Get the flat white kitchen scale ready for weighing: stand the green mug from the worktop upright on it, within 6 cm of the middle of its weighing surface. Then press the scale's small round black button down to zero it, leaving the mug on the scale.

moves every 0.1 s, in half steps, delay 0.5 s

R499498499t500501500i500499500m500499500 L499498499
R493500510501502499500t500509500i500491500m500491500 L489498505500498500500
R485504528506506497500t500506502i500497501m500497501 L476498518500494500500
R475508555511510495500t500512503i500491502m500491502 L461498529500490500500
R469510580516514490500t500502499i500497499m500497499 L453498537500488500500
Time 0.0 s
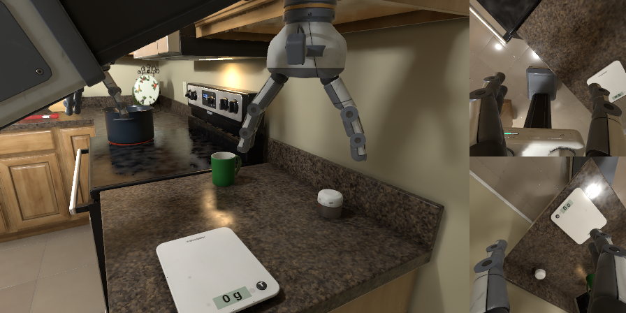C518 R521525340501600500405501531126t500425646i512574647m488574647e501474331 L420526413501600499595499470126t500575645i512426647m488426647e404473396

R466512594519518488500t500500498i500498499m500498499 L447496540500486500500
R465516598521518488500t500498497i500500498m500500498 L444494540500486500500
R466518600521518488500t500503501i500497501m500497501 L443496539500486500500
R467520599521520488500t500515503i500488502m500488502 L446498536500486500500
R466518600523520486500t500505501i500497501m500497501 L450500532500488500500
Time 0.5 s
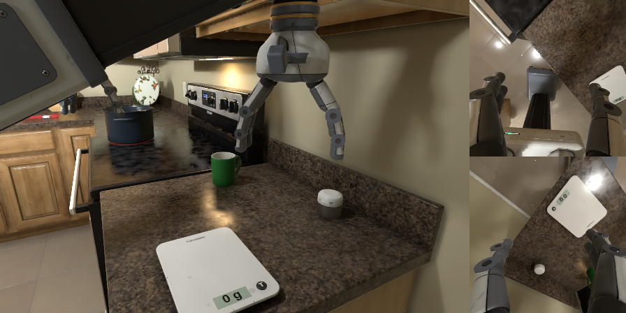C518 R517528352505600507407502538111t500436648i512564648m488564648e495476336 L413526418501600499597499476126t500575645i512426647m488426647e398473401

R460516603523518486500t500508501i500494501m500494501 L457498525501490501500
R460518603521518488500t500492497i500506498m500506498 L470496515503492500500
R466522600523520489500t500492498 L486496505
R467524599520516489500 L497498500500500500500
R463524600516512490500
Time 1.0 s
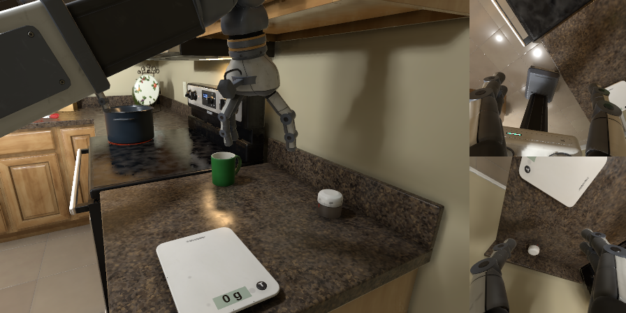C518 R508533380520595523416504555097t500443648i512557648m488557648e480483350 L399526429501600499599499488126t500575645i512426647m488426647e386473410

R466524603510508493500
R467522604
R469526603
R470528601
R470532599
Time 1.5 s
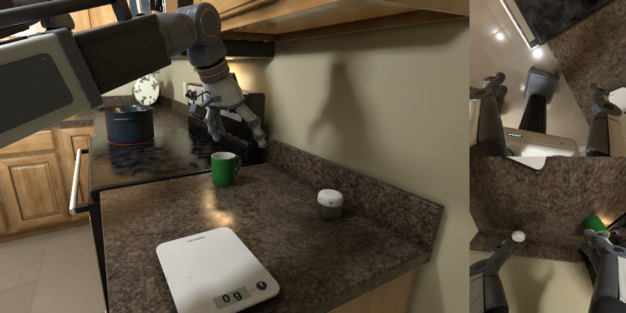C518 R499540409533588534426502568110t500436646i512563647m488563647e466492367 L395525431501600499600499492126t500575645i512426647m488426647e383473412

R470532596
R470538593
R470546590
R473542573
R482534551
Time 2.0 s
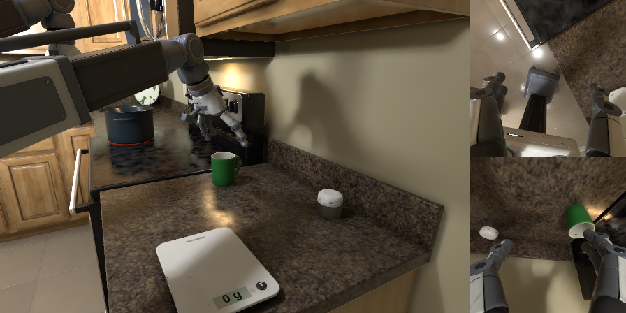C518 R491548437535587535427502569111t500435646i512563646m488563646e460499393 L395526431501600500600499492126t500575645i512426647m488426647e383473411

R491520525
R496506507
R499498499
hold
hold
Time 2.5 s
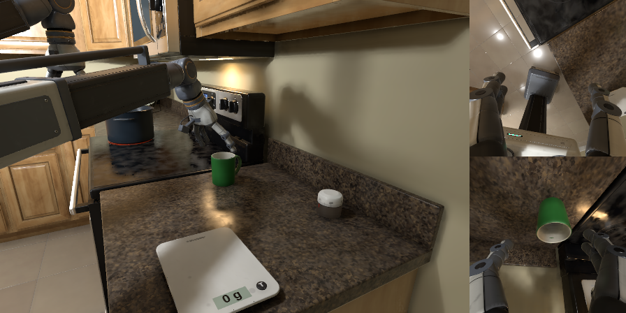C518 R484560459535587535427502569111t500435646i512563646m488563646e455508413 L395526431501600499600499492126t500575645i512426647m488426647e383473411

hold
hold
R499494496 L497496494
R499492496 L497494494
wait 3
R501516504
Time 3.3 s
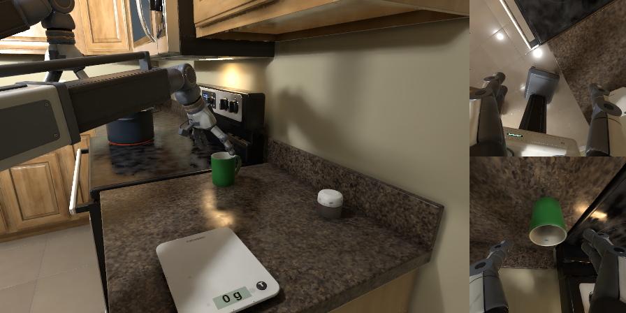C518 R484561460535587535427501569111t500435646i512563646m488563646e455509414 L395526431501600499600499492126t500575645i512426647m488426647e383473411

R507540510t500505500i500495500m500495500
R512562519t500506500
R515570521t500509500i500491500m500491500
R512560516t500510500i500488500m500488500
R507540507i500488500m500488500
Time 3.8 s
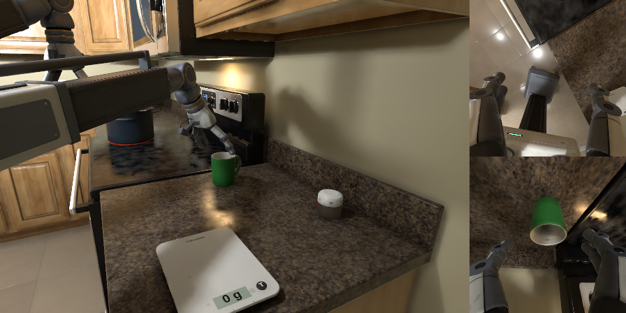C518 R484562460535587535427501569111t500435646i512563646m488563646e455510414 L395525431501600499600499492126t500575645i512426647m488426647e383473411

R503518500t500506500i500488500m500488500
R500504497501500501500t500505500i500488500m500488500
R499498499t500506500i500488500m500488500
Rt500508500i500488500m500488500
Rt500502500i500498500m500497500
